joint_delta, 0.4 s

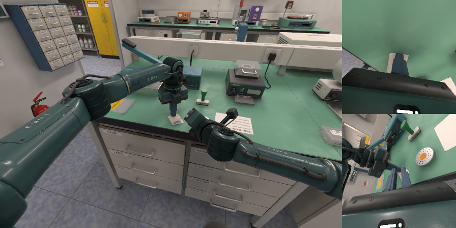R joints 67 23 -85 109 1 -61 -59, 543 54 929, 85 43 -31, 11 -73 -68, 14. L joints 84 15 -83 47 -97 90 66, 618 147 864, 0 -2 -100, 57 -82 2, 0. Torso joints 327. Head 15 38. Camera 111 22 1267, 76 20 -61, 26 -97 0

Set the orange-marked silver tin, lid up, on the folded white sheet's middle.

R526502494499537491464500 L495490496468495491480500
